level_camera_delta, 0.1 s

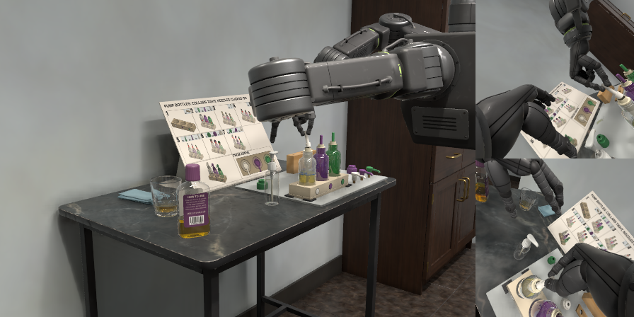R 185 204 1357, 14 99 -8, -92 16 35, 0, tips 13 29 104, 14 45 106, 6 36 57, -8 35 51, -18 34 47. L 84 176 1283, -7 77 64, 9 64 -76, 80, tips 13 7 104, 18 -86 105, 3 -85 106, -11 -86 103, -24 -86 87. Base. Camera 397, 0 20 98, 100 1 0

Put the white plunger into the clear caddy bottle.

R501504500500500500501t501506498i501494498m500500500r500500500l500500500 L500500500500500500499t501500500i500500500m500500500r500500500l500500500 B500500500
